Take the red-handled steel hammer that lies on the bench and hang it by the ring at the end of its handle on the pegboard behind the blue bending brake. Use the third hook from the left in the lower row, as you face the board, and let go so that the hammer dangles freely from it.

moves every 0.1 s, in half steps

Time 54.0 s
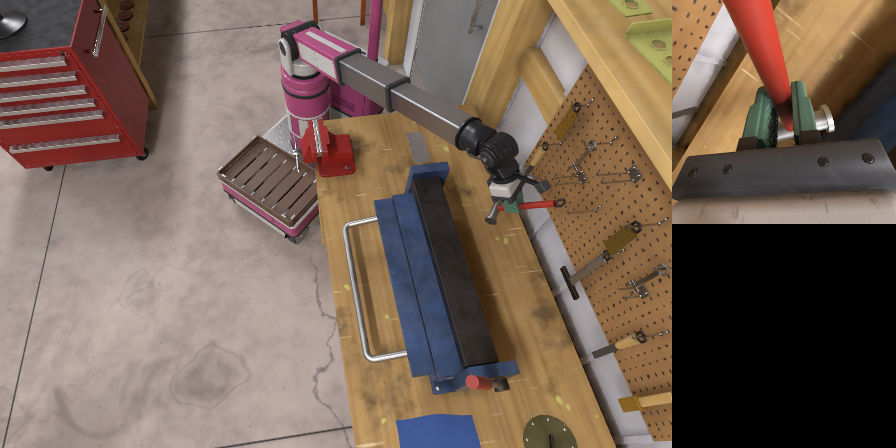C561 R616740393544583466442498419017e582709429

R547556517500490500500
R537546513500492500500
R528534506
R522526502498500498500
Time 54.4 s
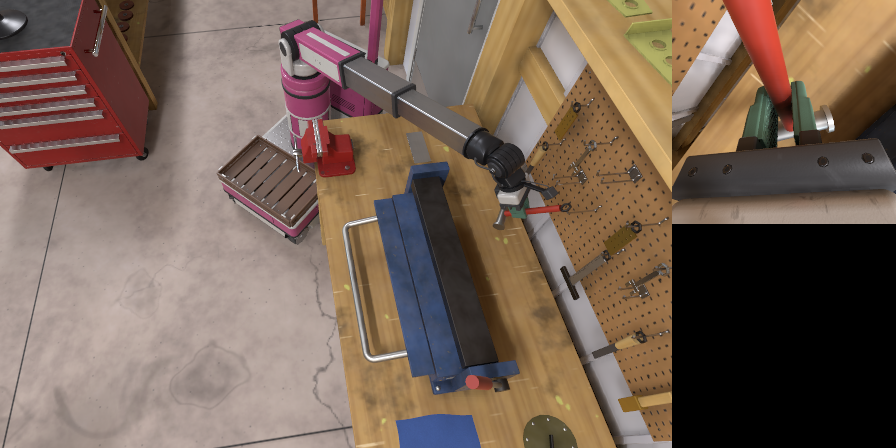C561 R626753396546583469447498415017e589719431

R516520499498502496500
R512516499496502494500
R510512499497502492500
R508510499497504492500
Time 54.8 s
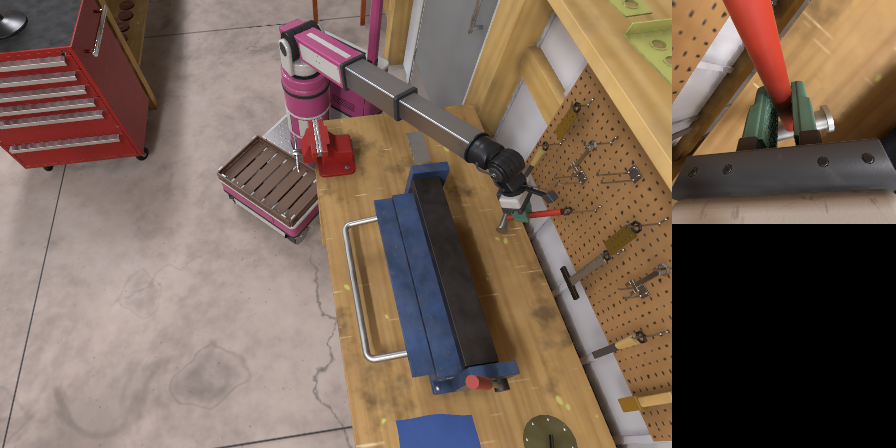C561 R630758396549581467446498416017e591724431

R508508499497504492500
R508508499497502492500
R510510499497502492500
R512510499495502492500
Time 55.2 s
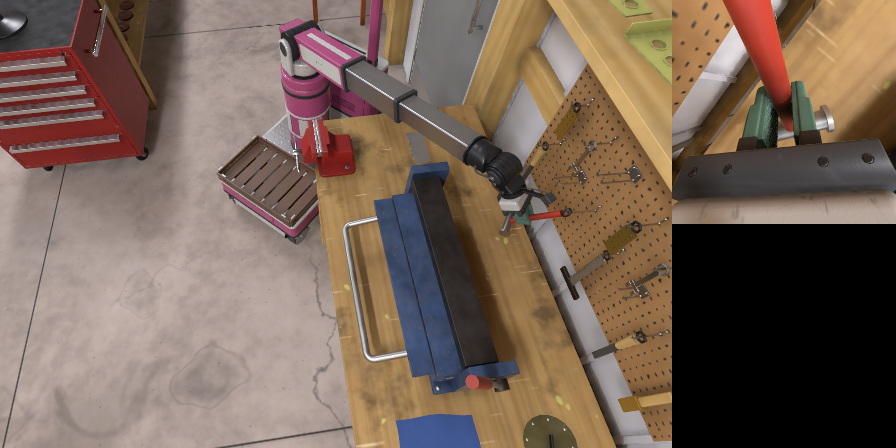C561 R632760395553577464444499417017e592729432

R514508497495500492500
R514506495493496489500
R521504491491494487500
R525504490491492485500
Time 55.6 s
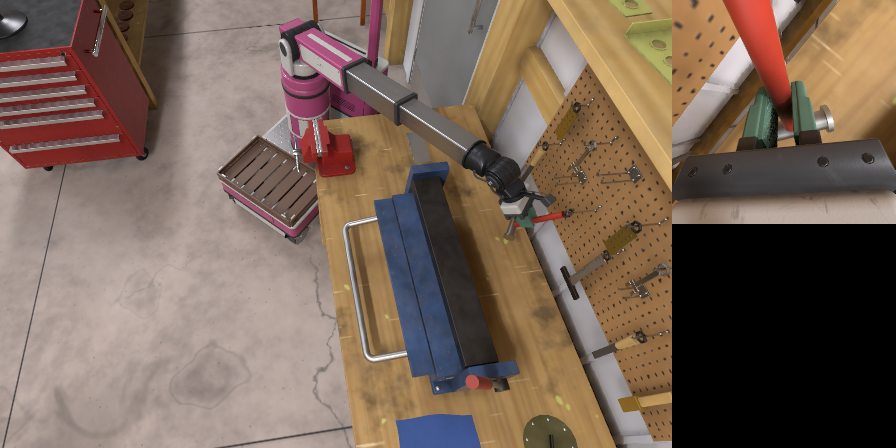C561 R636763394558572462445499416017e593734433

R531506488489490483500
R533508486487490481500
R537508485486490477500
R537504485486490473500
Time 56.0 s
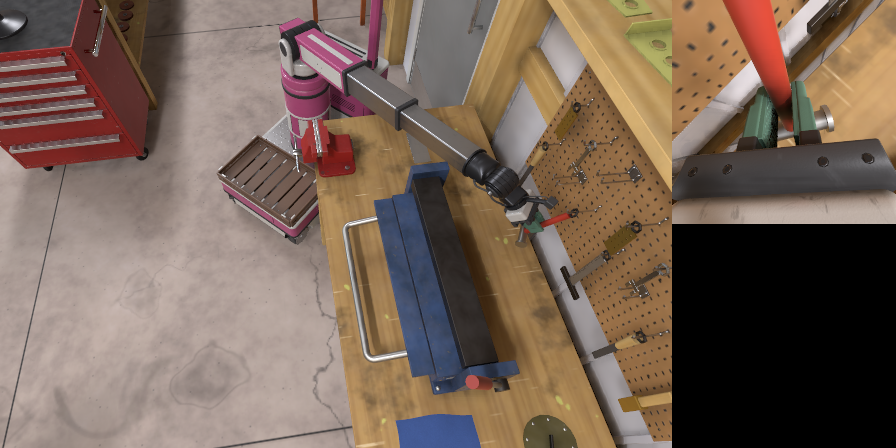C561 R644765391570559461452499412017e594741430

R537504485486490473500
R537504487486492471500
R535500487488494473500
R529500488490494475500
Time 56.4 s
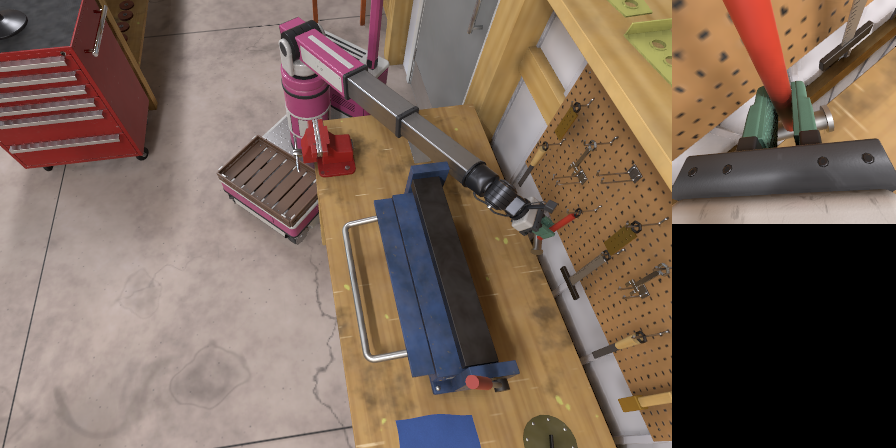C561 R652767388583540461457500410017e597751428

R523498492491496481500
R514496495493498485500
R506500498496498494500
R500504498
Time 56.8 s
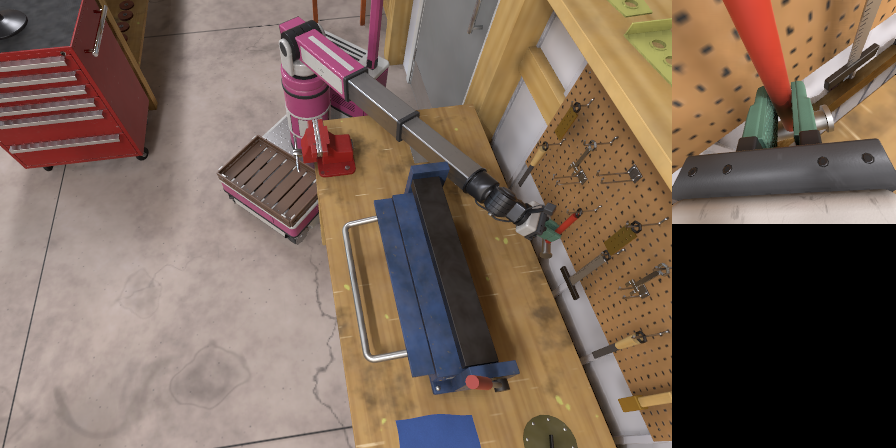C561 R656767387587530461459500409017e598756426

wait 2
R498500500502500500500
hold
R498502500502500500521
hold
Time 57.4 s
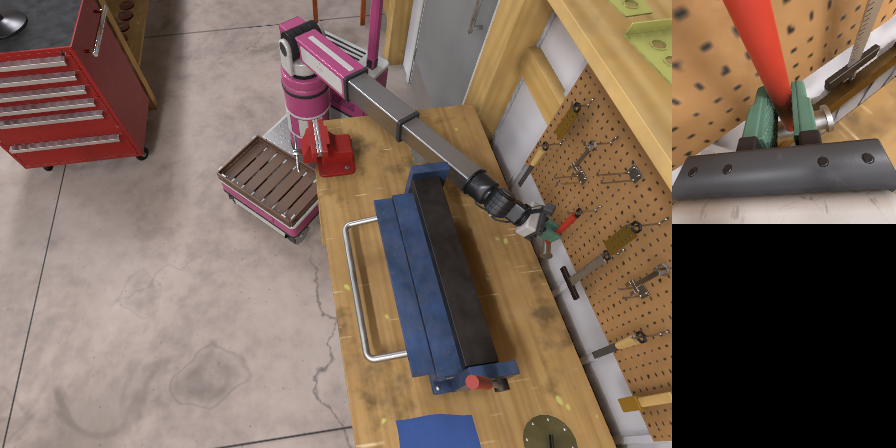C561 R656768387587529461460499409017e598757426

hold
hold
hold
R490490505499500508500
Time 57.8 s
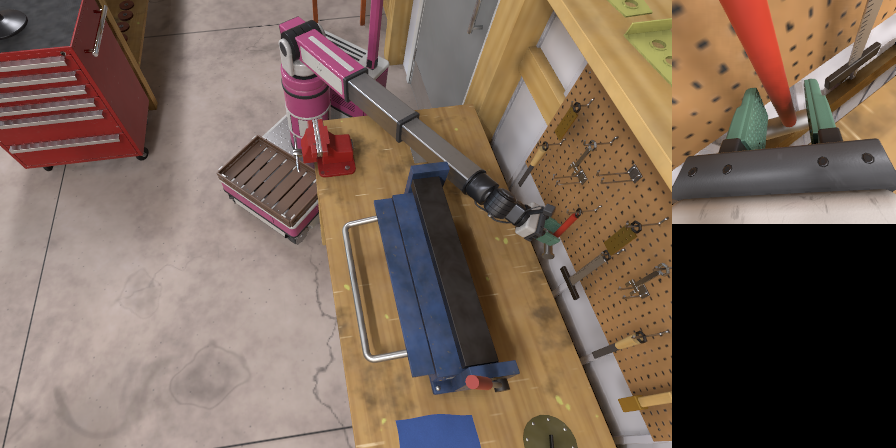C561 R656769387587530461460499409038e598757426

R477484508499500516507
R463474513496500524500
R455466517496500532507
R448456522495500536500
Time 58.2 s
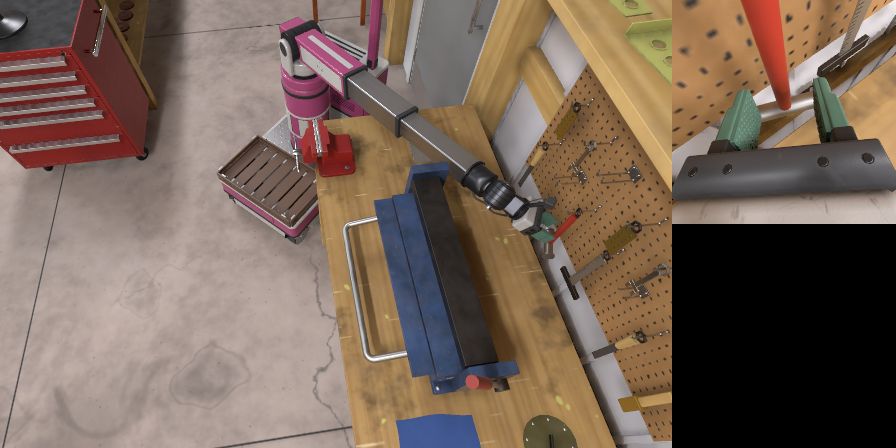C561 R650765389582542460460491409052e595748429

R444452526495500538508
R434448531493500540500
R425450533495500540507
R419460532496500534500
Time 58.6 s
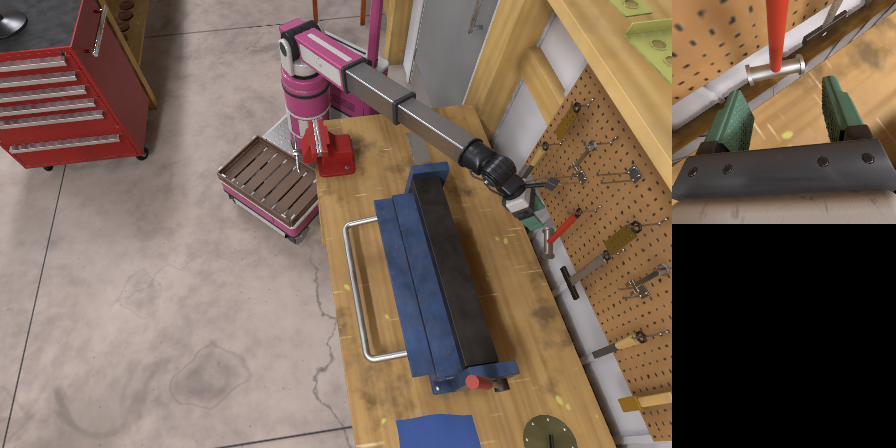C561 R637755395567561458465477409067e589731435

R418476528496500528503
R430494521496500522500
R451500512499500514500
R476500504500500506500
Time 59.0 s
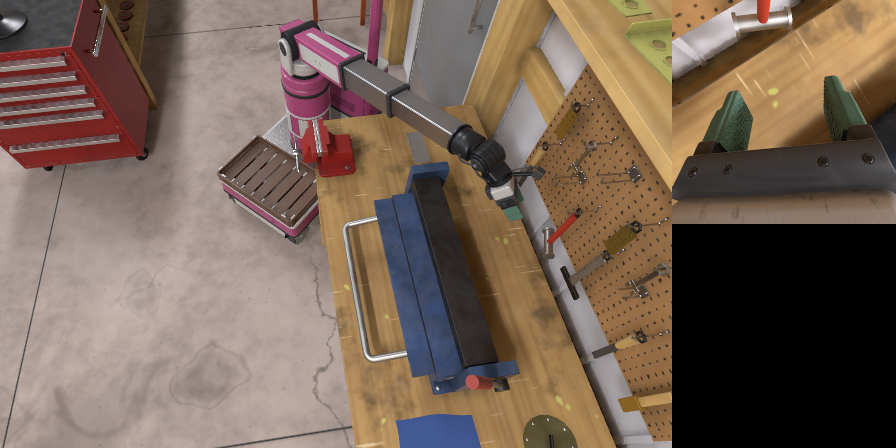C561 R623753400557570457469469410070e581725440

hold
R498498500
hold
hold
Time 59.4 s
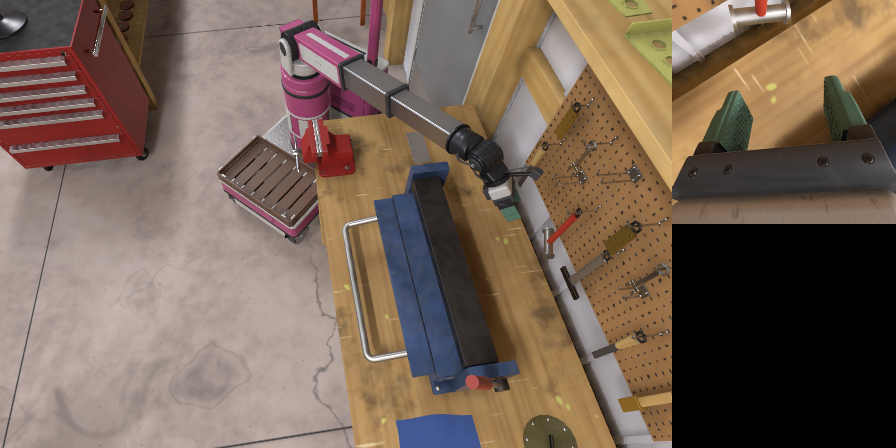C561 R622753399556571457469469410070e580726440

hold
hold
hold
hold
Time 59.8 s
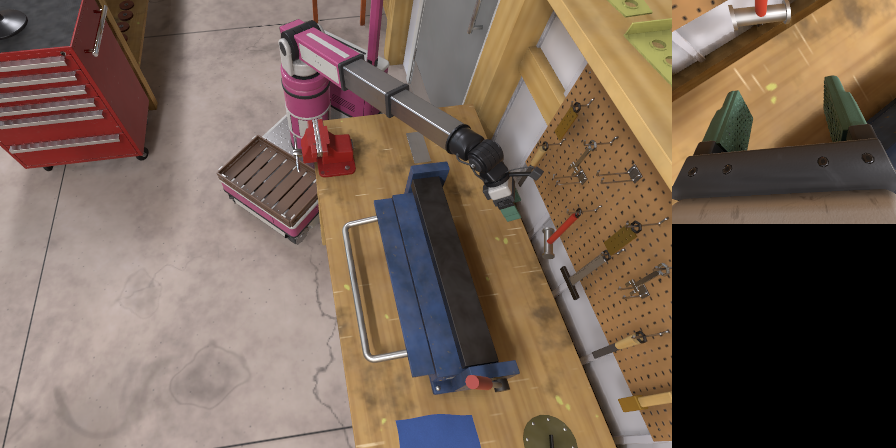C561 R622753400556571457469469410070e580726440

done
